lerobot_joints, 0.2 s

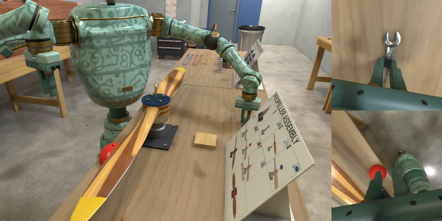R joints 98 74 -79 113 -130 130 61, 389 -379 1167, 0 0 -100, -93 -36 0, 21. L joints 82 41 -116 48 -93 70 107, 540 435 873, -1 1 -100, 85 52 0, 13. Torso joints 410. Base. Camera 1141 -484 1433, -73 52 -44, 58 81 0
{"right_j1.pos": 98.4, "right_j2.pos": 74.5, "right_j3.pos": -78.8, "right_j4.pos": 113.3, "right_j5.pos": -130.1, "right_j6.pos": 130.3, "right_j7.pos": 61.4, "right_grip.pos": 19, "left_j1.pos": 81.7, "left_j2.pos": 40.8, "left_j3.pos": -116.0, "left_j4.pos": 48.2, "left_j5.pos": -93.1, "left_j6.pos": 69.7, "left_j7.pos": 107.4, "left_grip.pos": 12, "t1.pos": 409.7, "forward.pos": 0.0, "left.pos": 0.0, "turn_left.pos": 0.0}

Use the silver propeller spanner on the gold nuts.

{"right_j1.pos": 98.4, "right_j2.pos": 74.5, "right_j3.pos": -78.8, "right_j4.pos": 113.3, "right_j5.pos": -130.1, "right_j6.pos": 130.4, "right_j7.pos": 61.4, "right_grip.pos": 19, "left_j1.pos": 81.9, "left_j2.pos": 40.8, "left_j3.pos": -116.3, "left_j4.pos": 48.7, "left_j5.pos": -93.7, "left_j6.pos": 69.5, "left_j7.pos": 108.8, "left_grip.pos": 27, "t1.pos": 409.6, "forward.pos": 0.0, "left.pos": 0.0, "turn_left.pos": 0.0}
